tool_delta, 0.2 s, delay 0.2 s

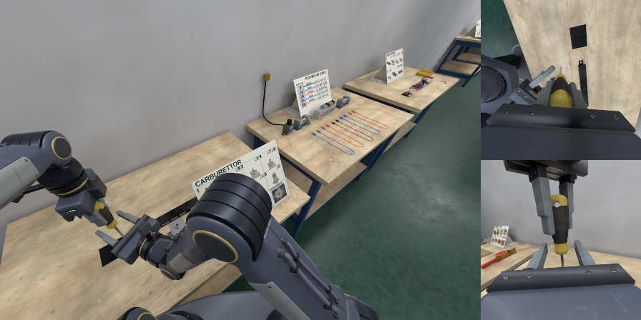R -360 487 252, -92 -5 40, 40 0 92, 54. L -365 442 254, 0 100 0, -36 0 93, 33. Base. Camera 772, 0 69 73, 100 0 0

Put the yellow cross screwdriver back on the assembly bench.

R500500499500500499460 L500500500500500500497 B500500500
